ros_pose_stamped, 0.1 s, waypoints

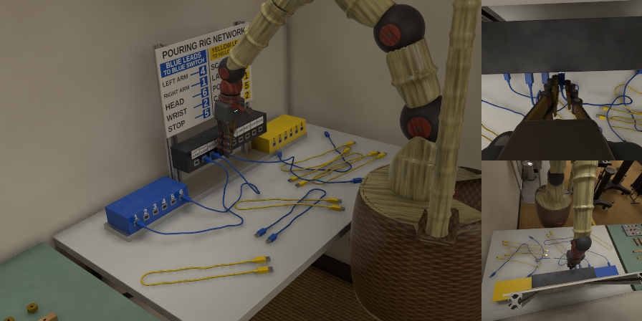R 655 -130 154, 15 -4 -99, -26 -97 0, 14. Base. Camera -66 1212 864, 40 -80 -44, -90 -42 -6
pose: {position: {x: 0.6547, y: -0.1301, z: 0.1541}, orientation: {x: 0.988, y: -0.132, z: 0.080, w: 0.011}}
gripper: {position: 0.0136}
base: {forward: 0.0000, left: 0.0000, turn_left: 0.000}

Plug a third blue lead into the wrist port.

pose: {position: {x: 0.6574, y: -0.1310, z: 0.1561}, orientation: {x: 0.988, y: -0.133, z: 0.082, w: 0.013}}
gripper: {position: 0.0079}
base: {forward: -0.0003, left: 0.0001, turn_left: 0.000}
